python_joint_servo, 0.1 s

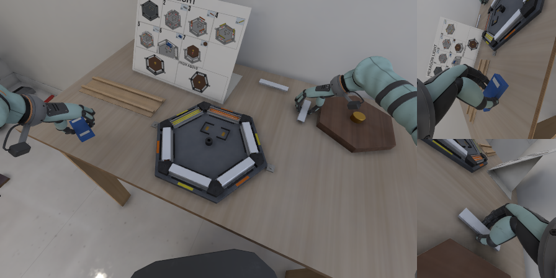R joints 49 64 -35 59 127 -77 -40, 575 -423 12, 0 0 -100, 62 79 0, 21, tips 13 23 104, 17 56 105, 4 57 105. L joints 36 63 -18 111 92 -79 -1, 518 273 89, 25 16 -96, -54 84 0, 31, tips 12 -17 104, 18 -61 105, 3 -61 105. Torso joints 232. Base. Head -8 46. Camera 144 -11 497, 58 -10 -81, -14 -99 2
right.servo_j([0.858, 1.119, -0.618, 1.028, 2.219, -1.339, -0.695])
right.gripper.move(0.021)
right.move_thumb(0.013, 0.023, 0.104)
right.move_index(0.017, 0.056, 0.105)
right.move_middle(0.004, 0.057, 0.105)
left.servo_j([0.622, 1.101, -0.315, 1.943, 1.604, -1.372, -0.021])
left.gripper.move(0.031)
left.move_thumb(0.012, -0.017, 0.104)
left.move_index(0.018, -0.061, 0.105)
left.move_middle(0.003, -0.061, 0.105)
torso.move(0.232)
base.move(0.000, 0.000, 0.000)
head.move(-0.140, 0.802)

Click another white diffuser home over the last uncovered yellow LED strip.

right.servo_j([0.859, 1.120, -0.618, 1.027, 2.219, -1.342, -0.694])
right.gripper.move(0.006)
right.move_thumb(0.013, 0.029, 0.103)
right.move_index(0.017, 0.051, 0.104)
right.move_middle(0.004, 0.055, 0.105)
left.servo_j([0.622, 1.102, -0.316, 1.944, 1.604, -1.372, -0.020])
left.gripper.move(0.016)
left.move_thumb(0.013, -0.031, 0.101)
left.move_index(0.018, -0.051, 0.103)
left.move_middle(0.003, -0.057, 0.104)
